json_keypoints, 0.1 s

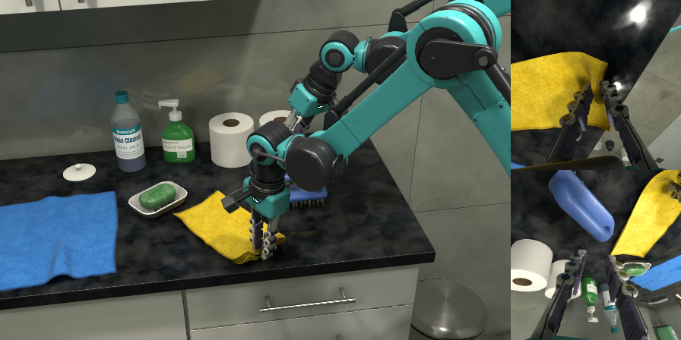R 686 -7 150, 43 12 -89, 15 97 20, 30. L 615 170 21, 11 -2 -99, -98 18 -11, 19. Camera -4 966 845, 52 -66 -54, -79 -61 -3
{"right": {"points": [633.9, -21.8, 257.6, 681.9, -31.8, 145.2, 689.2, 17.1, 155.4]}, "left": {"points": [601.5, 172.7, 140.1, 596.0, 173.3, 18.7, 634.1, 166.4, 23.1]}}

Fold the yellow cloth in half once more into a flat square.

{"right": {"points": [633.6, -21.4, 258.0, 681.5, -31.5, 145.5, 688.9, 17.4, 155.6]}, "left": {"points": [602.2, 172.9, 135.2, 604.3, 171.9, 14.4, 632.6, 166.8, 18.4]}}
